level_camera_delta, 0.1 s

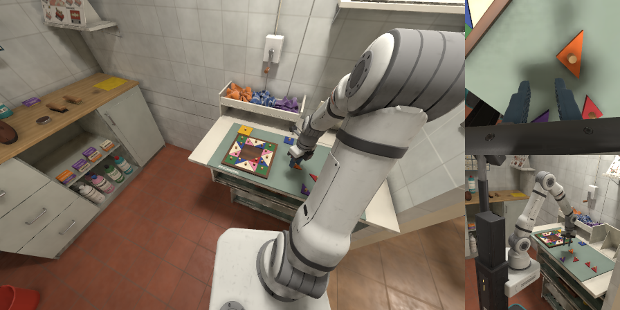R 294 583 441, -1 100 0, 89 0 46, 29. Base. Camera 662, 0 76 65, 100 0 0

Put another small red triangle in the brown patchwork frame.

R562506477500500499500 B500500500
